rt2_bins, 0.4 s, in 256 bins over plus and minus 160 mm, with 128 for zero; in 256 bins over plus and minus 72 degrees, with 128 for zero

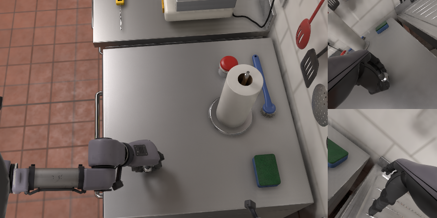R 621 45 984, 0 0 -100, 100 0 0, 96, tips 15 -12 123, 26 105 124, 5 106 125, -16 106 122, -40 102 103. L 285 276 941, 0 0 -100, -98 -22 0, 25, tips 15 -25 124, 22 -65 126, 5 -66 125, -11 -40 64, -27 -38 58. Camera 315 -23 1983, 3 43 -90, 100 -8 -1

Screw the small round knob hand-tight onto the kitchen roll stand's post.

0 128 128 128 128 128 128 0 128 128 128 128 128 128 128 128 128 128 128 128 128 128 128 131 130 156 128 128 130 227 127 131 129 128 128 128 128 128 128 128 128 125 128 128 126
